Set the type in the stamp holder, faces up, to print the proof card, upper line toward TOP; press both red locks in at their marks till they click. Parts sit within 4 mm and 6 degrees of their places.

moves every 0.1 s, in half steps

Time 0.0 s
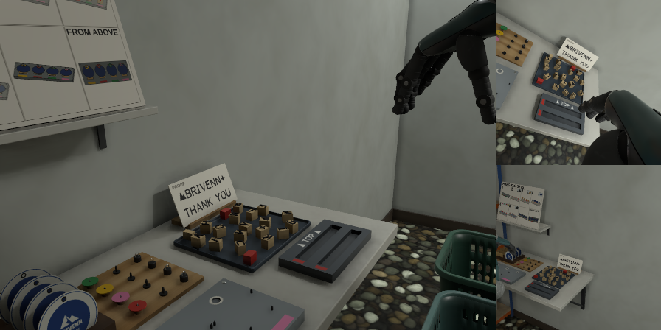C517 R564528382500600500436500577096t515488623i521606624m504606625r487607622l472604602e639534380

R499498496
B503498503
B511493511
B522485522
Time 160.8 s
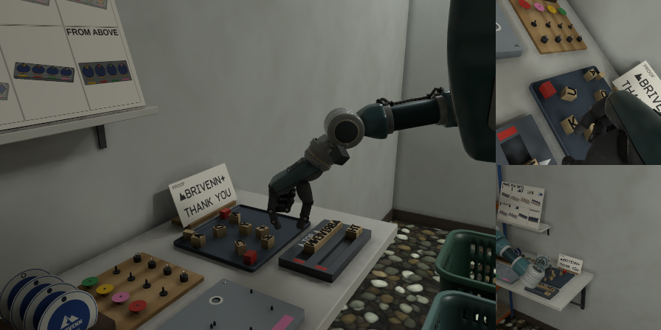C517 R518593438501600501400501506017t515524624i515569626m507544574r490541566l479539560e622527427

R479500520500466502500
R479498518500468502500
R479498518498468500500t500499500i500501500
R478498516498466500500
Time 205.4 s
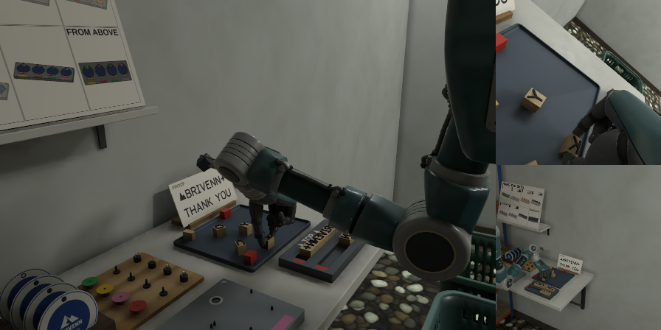C517 R508601439500600500558500581011t515528624i515564626m506544574r490540566l478539559e564572378

Rt500506499i501494498m500500498r500500499l500500499
Rt501510497i502491497m500500497r500500497l501500497
Rm500500497
Rt501511497i501490497m500500497r500500497l501501497
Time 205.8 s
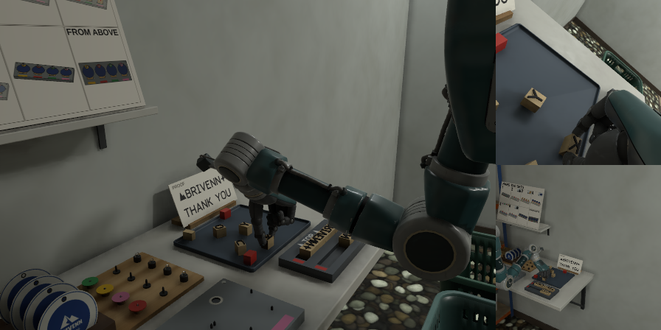C517 R508601439500600500558500581010t515529624i516563625m506544572r490540563l479539557e564572378

Rt501510498m500500497r500500497
Rm500500497r500500497l500500498
Rm500500497r500500497l500500498
R502492498
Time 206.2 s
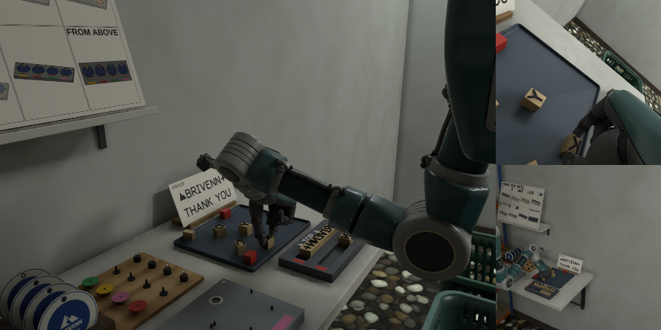C517 R508601439500600500558500581010t515529624i515563625m507544568r490540560l479540554e564572378

R502482498m500500497r500501497l500501498
R502474498
R500472498m500500497l500501498
R502472498500498500500r499501499
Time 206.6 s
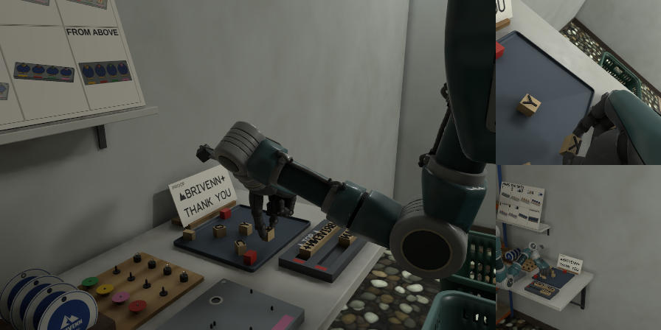C517 R508596438500600500558500581010t515529624i515563625m507544564r490541557l478541551e563572379

R503474495500496500500
R511480494500486500500e522502510
R521492492500474500500m500501499r500502499l500501500e548504510
R529498493500468500500
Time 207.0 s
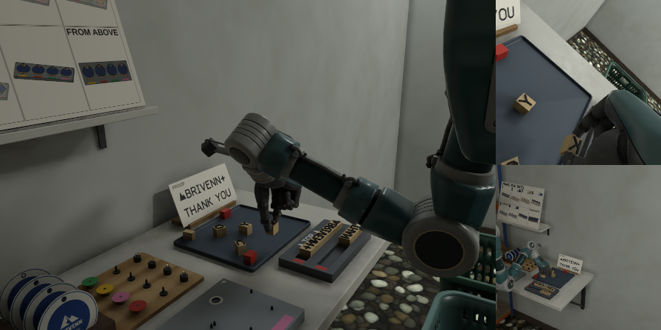C517 R510593438500600499549500587010t515529624i515563625m507545563r490542556l478541551e568572381

R531498493500464500500
R529498493500464500500
R529498493502464500500
R529498493502466500500
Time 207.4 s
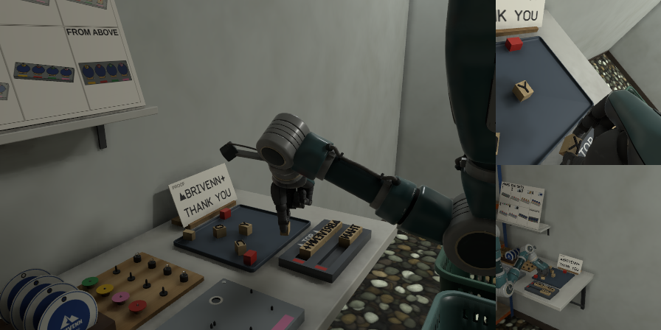C517 R517593437501600500521500598010t515529624i515563625m507545563r490543556l478542551e583572381

R529498493500466500500
R529498493500464500500e575484511
R531498493500464502500e579478513
R531500493500464502500e579474511
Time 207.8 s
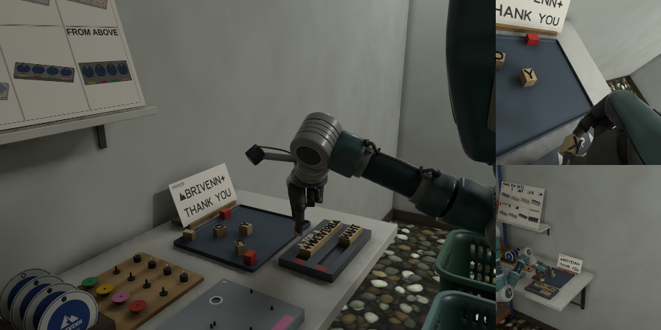C517 R524592436500600500495500600010t515529624i515563625m507545563r490543556l478542551e598569383

R531502491500464500500e575470511
R529500491500466500500
R529500491500466500500
R529500491500464500500
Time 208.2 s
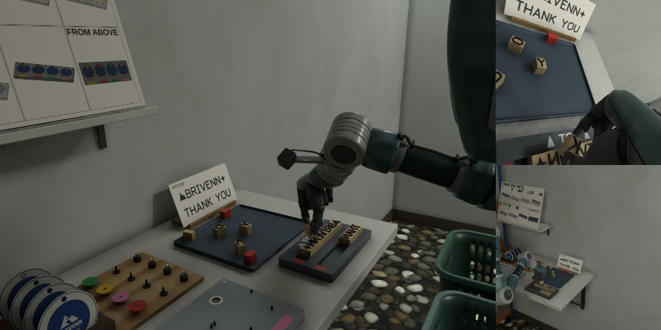C517 R529593434500600500472500596010t515529624i515563625m507545563r490543556l478542551e614562385

R529498491500464500500
R529498491500464500500
R527498493502466502500
R527500493502466502500
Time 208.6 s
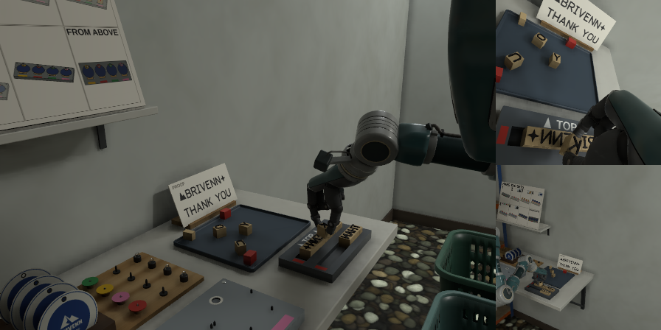C517 R536592433500600501447499585010t515529624i515563625m507545563r490543556l478542551e629552388

R529500491500464500500
R529500491500464500500e556426533
R527500493500466500500e549424534
R524504496500468500500
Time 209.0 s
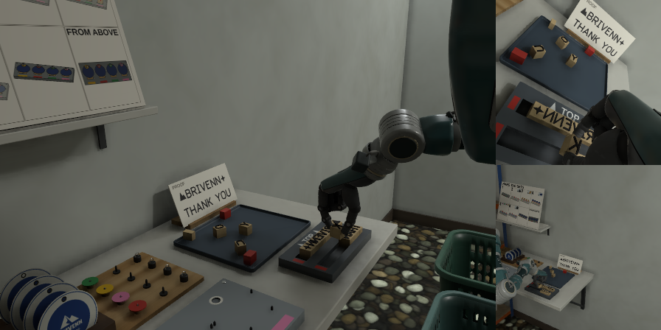C517 R543593431500600501425499566010t515529624i515563625m507545563r490543556l478542551e640537394

R518512497500474500500
R511520496500484500500
R506526497
R502522498500498500500
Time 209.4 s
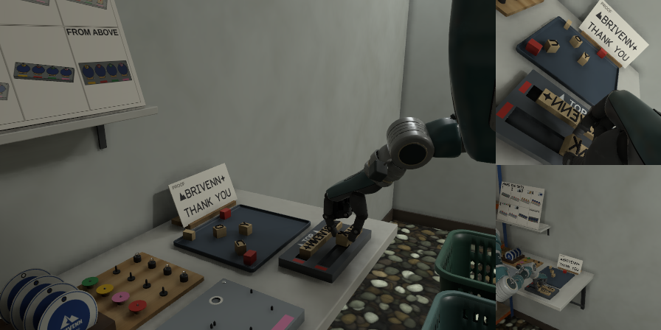C517 R545597431500600501418499558010t515529624i515563625m507545563r490543556l478542551e644530397

hold
R498502498
hold
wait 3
R498502500
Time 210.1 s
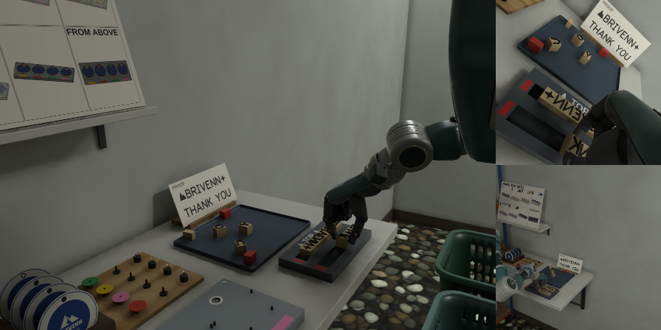C517 R545598431500600501418499557010t515529624i515563625m507545563r490543556l478542551e643531396

hold
R498500500
hold
hold
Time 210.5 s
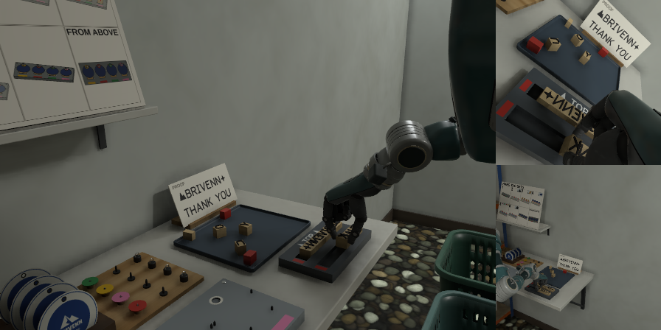C517 R545598431500600501418499557009t515530624i515562625m507545563r490543556l478542551e643531397

hold
R498498500
R496498503502500500500t500509497i501492498
hold
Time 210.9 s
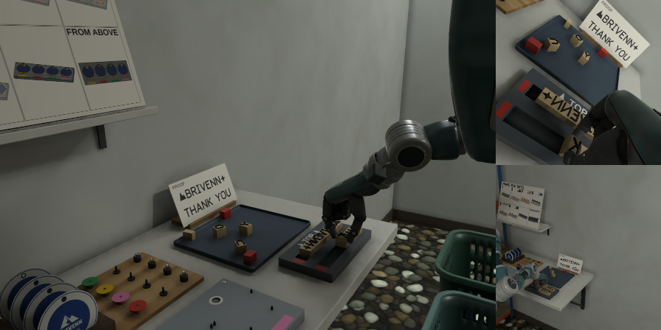C517 R545598432500600502418499557008t515531624i515562625m507545562r490543556l478542551e643531397

R498502498
R500504498
R500506498
R500506498
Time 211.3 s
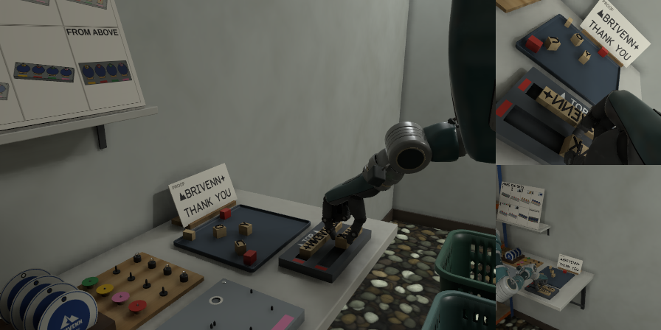C517 R545599432500600502418499557007t515531623i515562625m507545562r490543556l478542551e643532397

R500506498
R502504500
R502502500
R502500500
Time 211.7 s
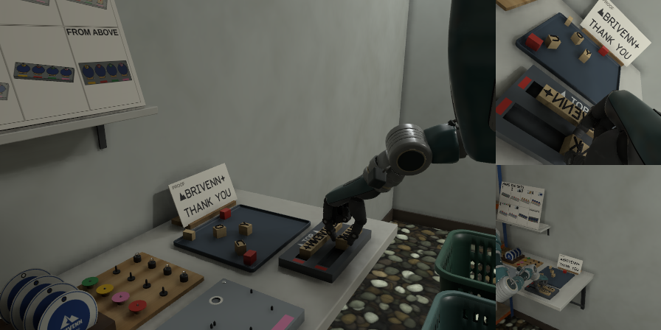C517 R545599432500600502418499557007t515531623i515563625m507545562r490543556l478542551e643532396

R502500500
hold
hold
R500502498t500505499i501493498
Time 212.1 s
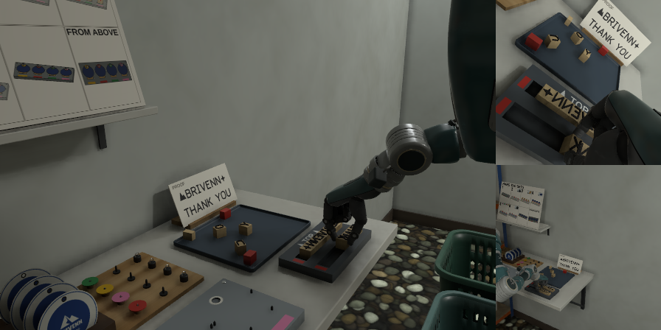C517 R545599432500600502418499557007t515531623i515563625m507545562r490543556l478542551e643531396

R500504498t500502500i500498500
Rt500499500i500501500
Rt500499500i500501500
Rt500498500i500501500
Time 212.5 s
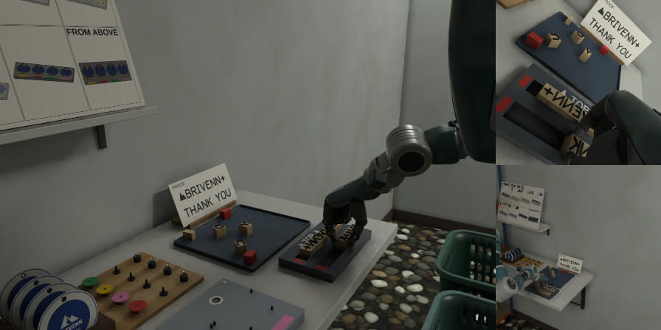C517 R545600432500600502418499557010t515530624i515565626m507545563r490543556l478542551e643532396

Rt500498500i500502500
hold
Ri500502500m500500502r500499501l500499501
R498496498t500499500m500499506r500500503l500500503
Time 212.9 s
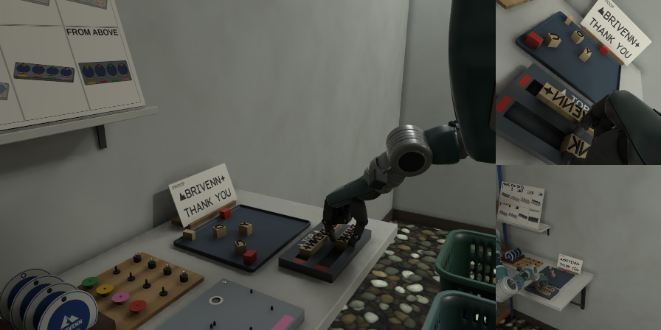C517 R545600432500600502418499558013t515528624i515567626m507545564r490543557l478541552e643532396

R498488500t500498501r500499504l500499504
R498478500m500497505r500497505l501497504
R496474499m500499504r500498505l501498505
R488476500m500499504r500499505
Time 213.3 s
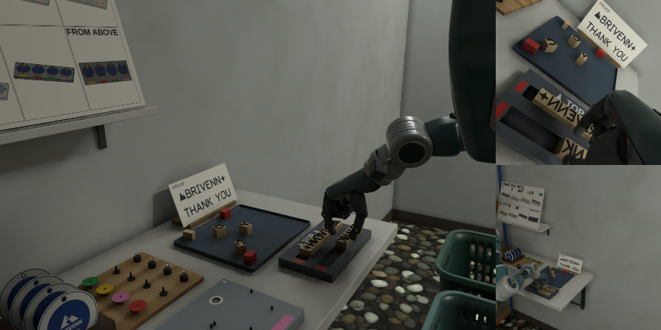C517 R545596432500600502418499558014t515526625i515567626m507542571r490540563l479539558e643530397

R468482503500498498500r500500502
R449490509500496498500m499500502r500500502l500500501
R441498512500496500500
R439502513500496500500t501499500i500501500m500501501
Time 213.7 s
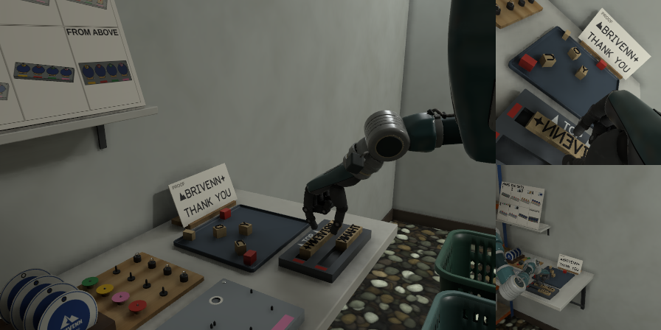C517 R536594434500600502417499556014t515526625i515567626m506542573r490540565l478539559e637534405

R439500511m500501501
R437498511500498500500t500499500m500501501
R435500511500496500500
R435500511
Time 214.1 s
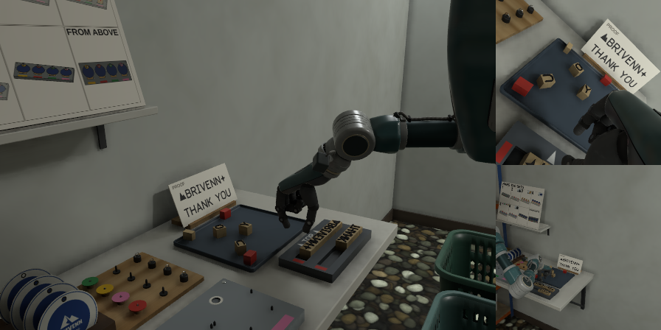C517 R521594438501600502415500553016t515525625i515569626m506543574r490540566l478539559e625541413

R437500511500496502500
R439498511t500499500
R439498511500496500500
R439498511i500501500
